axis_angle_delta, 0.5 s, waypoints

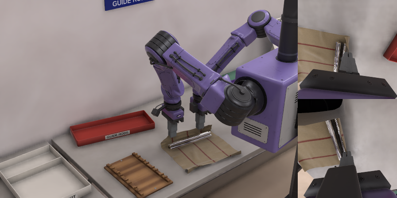R 430 -50 848, 0 0 -100, 96 -28 0, 2. L 467 80 850, 1 0 -100, 96 -28 1, 2. Base. Camera -582 1209 1815, 64 -61 -46, -70 -72 -2

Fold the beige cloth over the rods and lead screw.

right position: 0.4 -0.1 0.2; rotation: -1.00 -0.01 -0.01 0.1; gripper: 0.0
left position: 0.4 -0.1 0.2; rotation: 0.73 -0.58 -0.37 0.1; gripper: 0.0
base: 0.0 0.0 0.0
